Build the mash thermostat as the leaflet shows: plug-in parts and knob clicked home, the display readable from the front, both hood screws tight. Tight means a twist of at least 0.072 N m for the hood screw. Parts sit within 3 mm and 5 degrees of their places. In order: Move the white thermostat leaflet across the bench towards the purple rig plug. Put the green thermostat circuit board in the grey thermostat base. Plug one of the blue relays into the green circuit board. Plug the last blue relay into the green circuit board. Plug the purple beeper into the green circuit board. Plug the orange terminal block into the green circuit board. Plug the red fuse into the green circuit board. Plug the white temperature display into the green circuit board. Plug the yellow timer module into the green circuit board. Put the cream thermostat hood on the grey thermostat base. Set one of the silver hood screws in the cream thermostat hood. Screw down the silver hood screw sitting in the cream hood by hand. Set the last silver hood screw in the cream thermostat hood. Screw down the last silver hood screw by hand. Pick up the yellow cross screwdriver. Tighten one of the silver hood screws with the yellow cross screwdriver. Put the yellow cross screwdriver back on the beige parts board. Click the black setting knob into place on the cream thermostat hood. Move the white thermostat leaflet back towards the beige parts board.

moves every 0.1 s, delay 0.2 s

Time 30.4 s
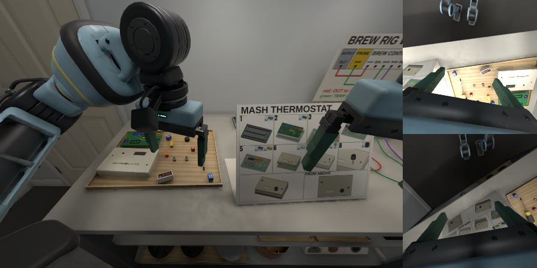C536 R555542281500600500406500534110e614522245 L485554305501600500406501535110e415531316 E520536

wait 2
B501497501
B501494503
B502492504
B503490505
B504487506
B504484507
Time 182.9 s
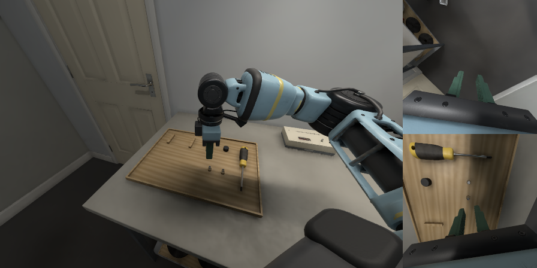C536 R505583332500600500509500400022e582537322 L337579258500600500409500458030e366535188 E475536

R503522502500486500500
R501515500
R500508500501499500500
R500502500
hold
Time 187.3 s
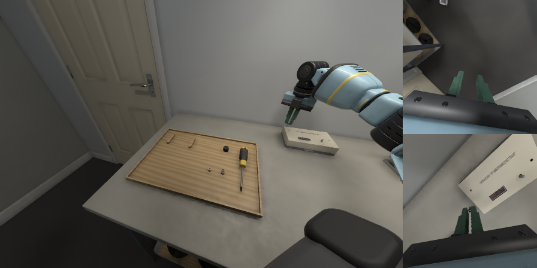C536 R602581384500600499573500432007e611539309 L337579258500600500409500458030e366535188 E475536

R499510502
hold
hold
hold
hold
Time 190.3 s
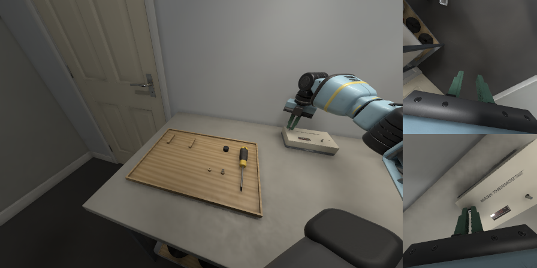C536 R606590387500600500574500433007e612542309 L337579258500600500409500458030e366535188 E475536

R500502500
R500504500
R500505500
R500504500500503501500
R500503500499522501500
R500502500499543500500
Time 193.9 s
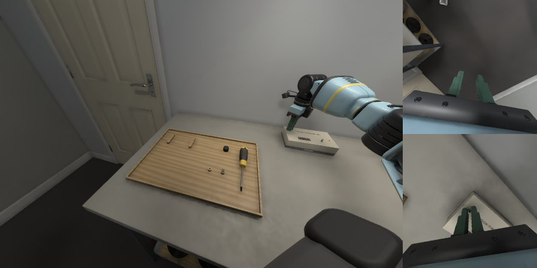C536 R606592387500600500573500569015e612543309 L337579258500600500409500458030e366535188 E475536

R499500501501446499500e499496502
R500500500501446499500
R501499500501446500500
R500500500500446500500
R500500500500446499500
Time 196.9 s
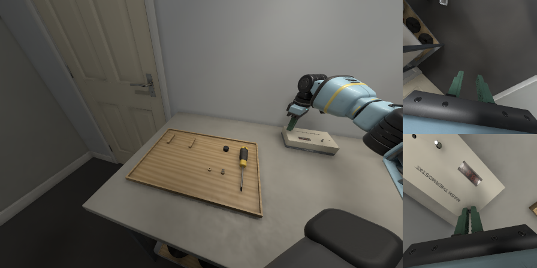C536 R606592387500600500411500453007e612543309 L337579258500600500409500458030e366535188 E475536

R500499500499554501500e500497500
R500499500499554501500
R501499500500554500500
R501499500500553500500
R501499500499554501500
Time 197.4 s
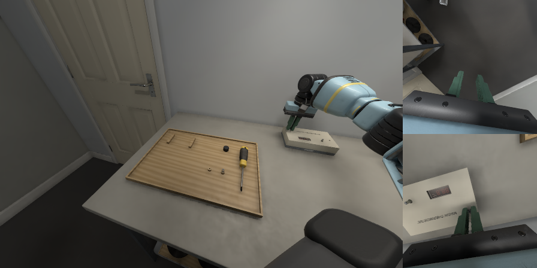C536 R606592387500600500413500549007e612543309 L337579257500600500409500458030e366535188 E475536

R500499500499554501500
R500499500499555500500e500496499
R501499500499554500500
R501499499499554500500
R501499499499554500500
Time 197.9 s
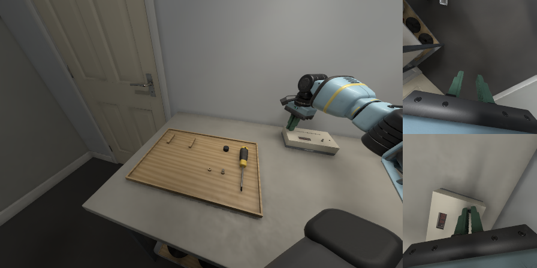C536 R606592387500600500494500600007e611542309 L337579258500600500409500458030e366535188 E475536

R500499499499554500500
R500499499499550500500
R500499499499532500500
R500499499500512500500
R500499499500502500500
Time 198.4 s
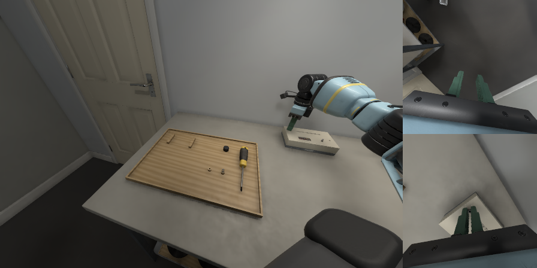C536 R606592387500600500573500568007e612543309 L337579257500600500409500458030e366535188 E475536

hold
R500499499500496500514
R500499499500477500507
R500499499500457500500e500496499
R500501500500448499500
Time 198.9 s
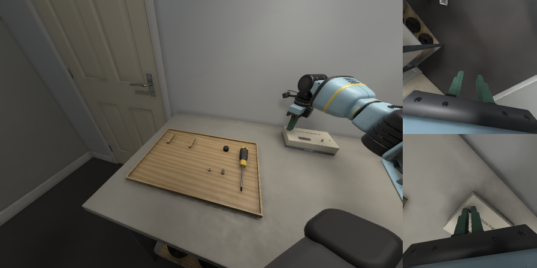C536 R606592387500600501579500561014e612543309 L337579257500600500409500458030e366535188 E475536

R500500500501447499500
R500500500501446500500
R500500500501446500500
R500501500500446499500
R500500500501446499500e500497501
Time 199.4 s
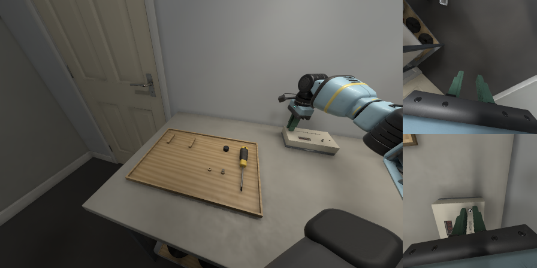C536 R606591387500600501501499600014e612543309 L337579257500600500409500458030e366535188 E475536

R500500500501446500500
R500500500501446500500
R500501500500446499500
R500499500501445499500
R500500500501446500500
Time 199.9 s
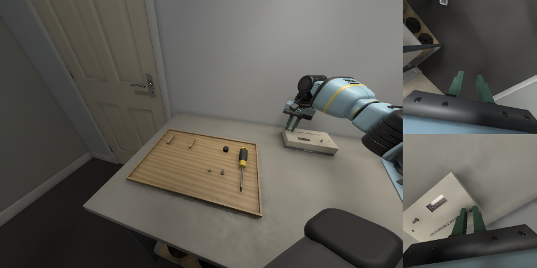C536 R606593387500600501412499547014e611544309 L337580258500600500409500458030e366536188 E475536

R500500500501446500500e501497499
R500500500501446499500
R500499500501446499500
R500500500500446499500
R500501500500446499500
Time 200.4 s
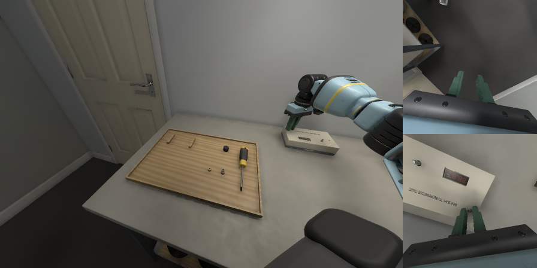C536 R606591387500600501413500451014e612543309 L337579258500600500409500458030e366535188 E475536

R500500500501446500500
R500500500501447500500e501497499
R500500500501446499500
R500500500501450499500
R500500500501467500500
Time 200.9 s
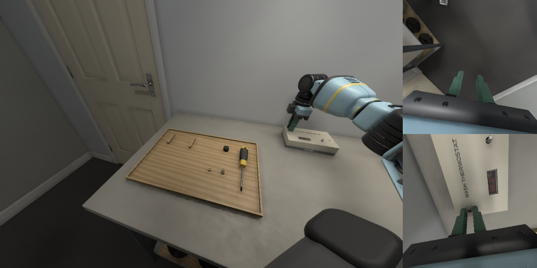C536 R606592387500600500493500400014e612542309 L337579258500600500409500458030e366535188 E475536

R500500500500491500486
R500500500500520500500
R500500500499543500500
R500500500499552501500
R500500500499554501500e500499499
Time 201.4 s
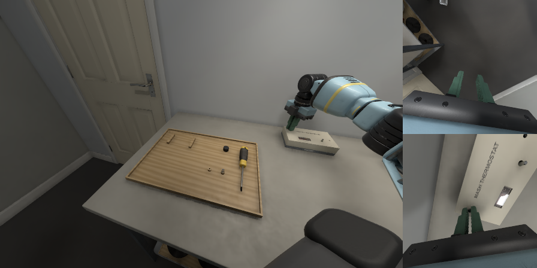C536 R606592387500600501511501401007e612543309 L337579258500600500409500458030e366535188 E475536

R500500500499555501500
R500500499499554500500
R500500499499554500500
R500500499499554501500e501498499
R500500500499554501500
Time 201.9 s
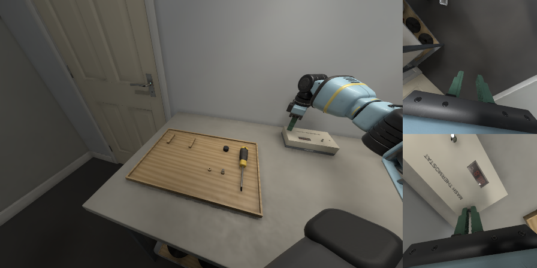C536 R606592387500600501423501437007e612543309 L337579258500600500409500458030e366535188 E475536

R500500500499554501500
R500500499499554501500
R500500499499554501500
R500500499499554501500e501497500
R500500500499554500500
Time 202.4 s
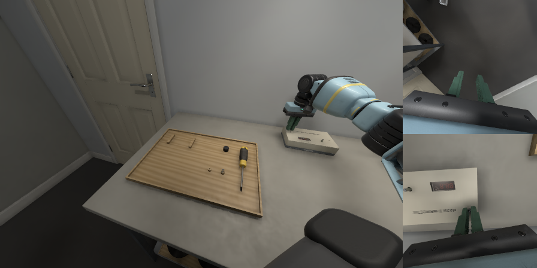C536 R606592387500600501405499531007e612544309 L337579258500600500409500458030e366535188 E475536

R500500500499554500500
R500500499499554501500
R500500499499554501500
R500500499499554501500
R500500500499554500500e499498501
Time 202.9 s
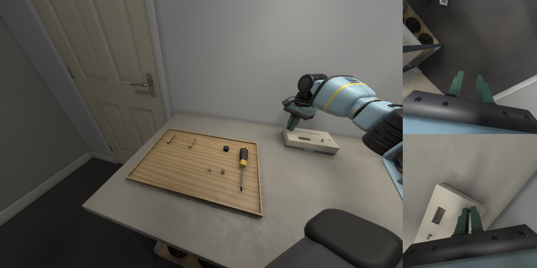C536 R606592387500600501465500594007e612543309 L337579257500600500409500458030e366535188 E475536

R500500500499554500500
R500499500499553501500
R500499500499550501500
R500499500500533500500
hold
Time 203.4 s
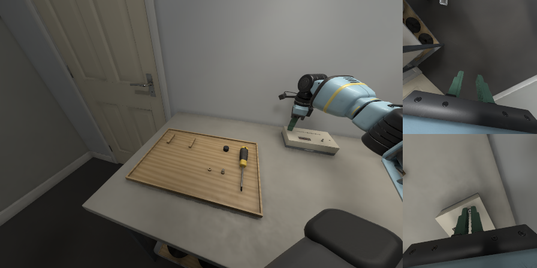C536 R606592387499600500567500574007e611543309 L337579257500600500409500458030e366535188 E475536

hold
hold
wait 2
R501498499
hold
hold
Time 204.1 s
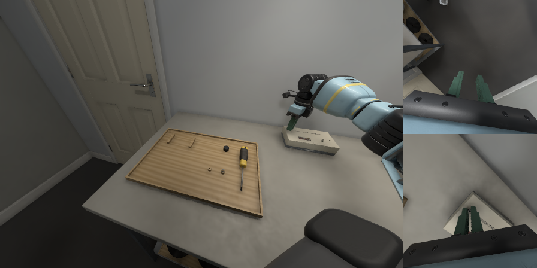C536 R606592387500600500580500560007e612543309 L337579257500600500409500458030e366535188 E475536

R501498499500478500514
R501498499500456500507e499497500
R500499500501447499500
R499500501501446499500
R500501500500446499500
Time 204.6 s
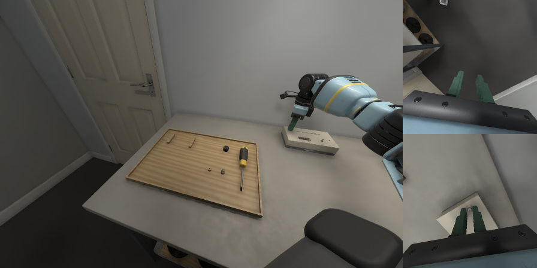C536 R606591387500600501540500592014e612543309 L337579258500600500409500458030e366535188 E475536

R500500500501445500500
R500501500501446500500e501498499
R500500500501446499500
R500499500501446499500
R500500500500446500500
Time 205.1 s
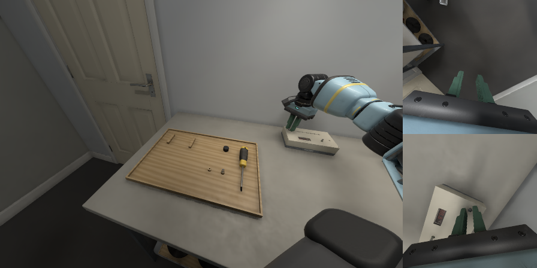C536 R606591387500600501445499583014e612543309 L337579258500600500409500458030e366535188 E475536

R500501500500446500500
R500501500501446499500e501499499
R500500499501446499500
R500499500501446500500
R500500500501446500500
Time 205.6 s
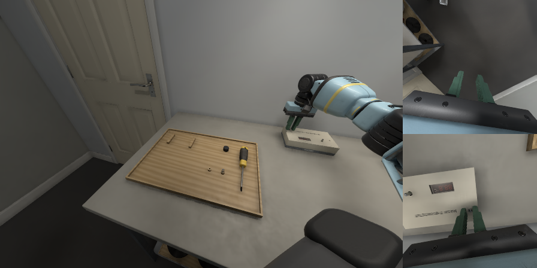C536 R607592387500600501400500509014e612543309 L337579258500600500409500458030e366535188 E475536

R500500500501446499500e501496500
R500500500501446499500
R500500500501446499500
R500500500500446499500
R500500500500446499500
